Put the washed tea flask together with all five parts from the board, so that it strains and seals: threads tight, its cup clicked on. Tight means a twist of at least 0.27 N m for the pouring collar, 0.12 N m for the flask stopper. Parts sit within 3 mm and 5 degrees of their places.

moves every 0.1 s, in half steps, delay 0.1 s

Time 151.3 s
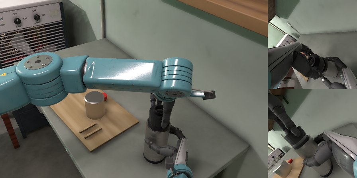C538 R526644374436518575576500565064t515509624i520588626m505588625e512645256 L527622376499600499515499401066t515494624i522413625m504412625e457580356

Lt500496500i500505500m500505500
Lt500496500i500505500m500505500
Lt500496500i500505500m500505500
Lt500501500i499500500m501500500
Lt500490499i499506499m501503499
Lt501479498i499513499m500506499
Lt502472495i500517497m500509498
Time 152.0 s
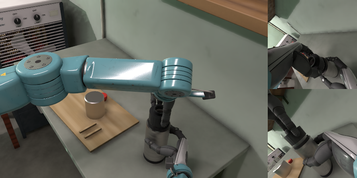C538 R526644374436518575576500565064t515509624i520588626m505588625e512645256 L527622376499600499515499401055t515490624i521419625m504419625e457580356

Rt501537492i500476498m500486498
Lt502472495i500519497m500510498
Li499519497
hold
L500500500500502500500
L500502500500508500500
L500502500500516500500
L500504500500520500500
L500504500500520500500
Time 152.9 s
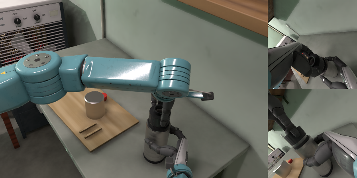C538 R526644374436518575576500565064t515509624i521588626m505588625e512645256 L527622376499600499511499401053t515488624i521420625m503420625e456581358

L500504500500518500500
L500504500500518500500
L500502500500518500500
L500502500500520500500
L500504500500520500500
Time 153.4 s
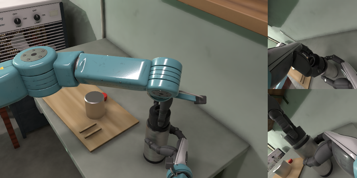C538 R526644374436518575576500565064t515509624i521588626m505588625e512645256 L527622376499600499494499400053t515488624i521420625m503420625e452581364

L500504500500520500500
L500502500500518500500
L500502500499518502500
L501502498499520502500
L501502498500520500500
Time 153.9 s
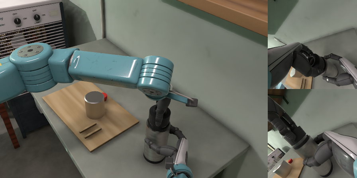C538 R526644374436518575576500565064t515509624i521588626m505588625e512645256 L527622376499600499475499403053t515488624i521420625m503420625e449581369

L500504500500520500500
L500502500500518500500
L500502500500518500500
L501502498500520500500
L500504500500520500500
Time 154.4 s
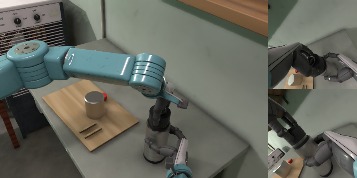C538 R526644374436518575576500565064t515509624i521588626m505588625e512645256 L527622376499600499459499409053t515488624i521420625m503420625e445582372

L500504500500518500500
L500502500500518500500
L500502500500520500500t500473495
L500502500500520500500
L500504500500518500500
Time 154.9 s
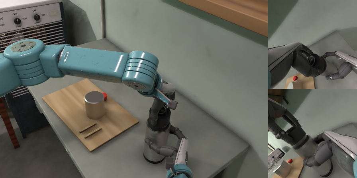C538 R526644374436518575576500565064t515509624i521588626m505588625e512645256 L527622375499600500443499418053t515488624i521420625m503420625e442583376

L500502500500518500500
L500502500500520500500
L500504500500520500500
L500502500500518500500
L500502500500518500500
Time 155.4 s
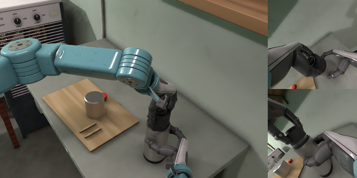C538 R526644374436518575576500565064t515509624i521588626m505588625e512645256 L526622375499600500430499429053t514488624i521420625m503420625e439584379

L500502500500520500500
L500502500500520500500
L500504500500518500500
Rt502537492 L500502500500518500500
L500502500500518500500
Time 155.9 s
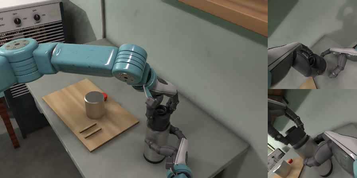C538 R526644374436518575576500565064t515509624i521588626m505588625e512645256 L526622375499600500418499442053t514488624i521420625m503420625e436585381

L500504500500520500500
L500504500500520500500
L500502500500518500500
L500502500500518500500
L500502500500520500500
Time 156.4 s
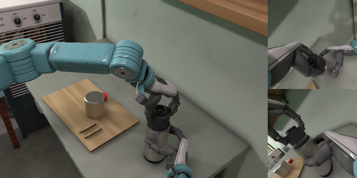C538 R526644374436518575576500565064t515509624i521588626m505588625e512645256 L526622375499600501410499457053t514488624i521420625m503420625e434586382

L500502500500520500500
L500502500500518500500
L500502500500518500500
L500504500500518500500
L500502500500520500500
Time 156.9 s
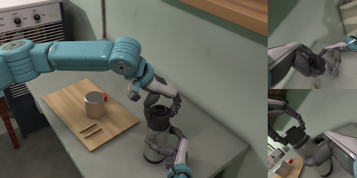C538 R526644374436518575576500565064t515509624i521588626m505588625e512645256 L526622375499600501404499472053t514488624i521420625m503420625e433587383

L500502500500520500500t503472495
L500504500500518500500
L500502500498518499500
L500502500500520500500
L500502500500520500500
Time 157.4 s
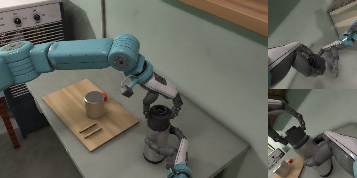C538 R526644374436518575576500565064t515509624i521588626m505588625e512645256 L526622375499600501400499491053t515488624i521420625m503420625e432588384

L500502500500518500500
L500504500500518500500
L500504500500518500500
L500502500500520500500
L500502500500520500500
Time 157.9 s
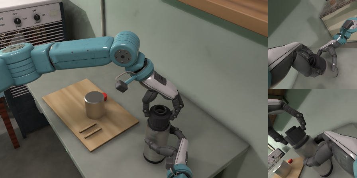C538 R526644374436518575576500565064t515509624i521588626m505588625e512645256 L526622375499600502400499506053t515488624i521420625m503420625e432590384

L500502500500518500500
L500502500500518500500
L500502500500518500500
L500502500500520500500
L500504500500520500500
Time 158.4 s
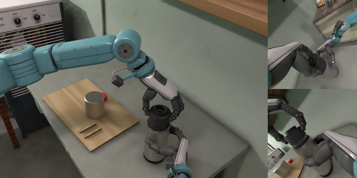C538 R526644374436518575576500565064t515509624i521588626m505588625e512645256 L526622375499600502403499525053t515488624i521420625m503420625e433590383

L500502500500518500500
L500502500500518500500
L502504501500520500500
L500502500500520500500
L500502500500518500500
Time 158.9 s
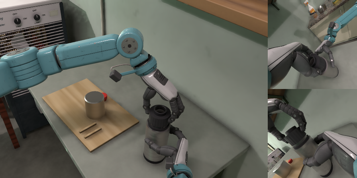C538 R526644374436518575576500565064t515509624i521588626m505588625e512645256 L525622375500600502409499542053t515488624i521420625m503420625e436591381

L500502500500518500500
L500502500500518500500
L502502501500518500500
L502502501500520500500
L500502500500520500500
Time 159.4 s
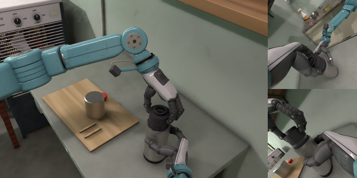C538 R526644374436518575576500565064t515509624i521588626m505588625e512645256 L525622375500600502418499557053t515488624i521420625m503420625e440590378

Rt503537492m499486498 L500502500500516500500t500472495i500518497
L500502500500510500500
hold
hold
Lt501480497i500513498m500507499
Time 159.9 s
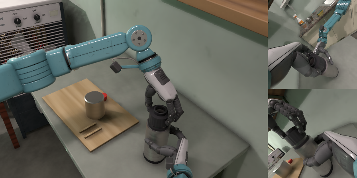C538 R526644374436518575576500565064t515509624i521588626m504588625e512645256 L525623375500600502425499566053t514488624i521420625m503420625e443589375

Lt500494500i500504500m500502500
Lt500501500i500499500m500499500
Lt500501500i500498500
Lt500501500i500498500m500498500
L502502501t500502500i500498500m500497500
Lt500505500i500494500m500493500
Lt501507500i500493500m500492500
Lt501504500m501494500
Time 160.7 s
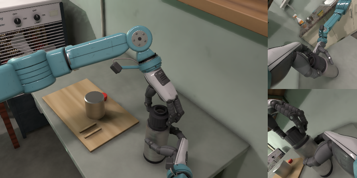C538 R526644374436518575576500565064t515509624i521588626m504588625e512645256 L525623375500600502425499566061t514492624i522416625m503416625e443589375

hold
L500500500500498500500
L500500500499490502500
L499500502497478503500
L500500500497462500500
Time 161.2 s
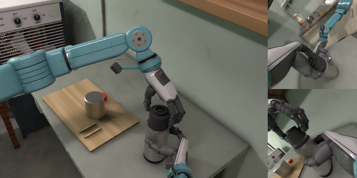C538 R526644374436518575576500565064t515509624i521588626m504588625e512645256 L525623375500600502423499564071t515497624i522411625m504410625e442589376

L500500500498450499500
L500500500500444500500
L502500501500444500500
L502500501500444500500
L502498501500444500500e485486511
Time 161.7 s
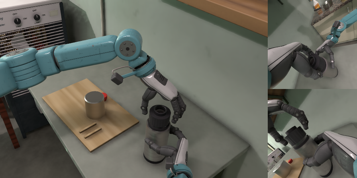C538 R526644374436518575576500565064t515509624i521588626m504588625e512645256 L526623375499600501403499525071t515496624i522411625m504410625e434592382

L501498498498444499500
L501500498498444499500
L502500501500444500500
L502498501500444500500
L502500501500444500500
